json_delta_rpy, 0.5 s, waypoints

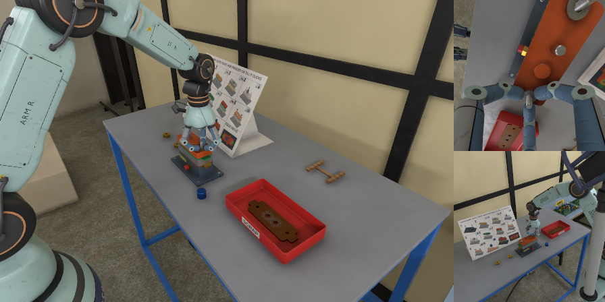R 459 218 105, -2 0 -100, 100 3 -2, 17, tips 0 -17 132, 15 8 132, -14 8 132. Base. Camera 201 -495 568, 36 76 -53, 89 -45 -4

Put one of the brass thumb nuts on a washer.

{"arm": {"position": {"x": 0.1, "y": 0.0, "z": 1.3}, "grip": 0.19, "thumb": {"thumb_x": 0.0, "thumb_y": -4.2, "thumb_z": 1.0}, "index": {"index_x": 3.3, "index_y": 1.5, "index_z": 0.1}, "middle": {"middle_x": -4.3, "middle_y": 2.7, "middle_z": 1.0}}, "base": {"forward": 0.1, "left": -0.1, "turn_left": 0.0}}
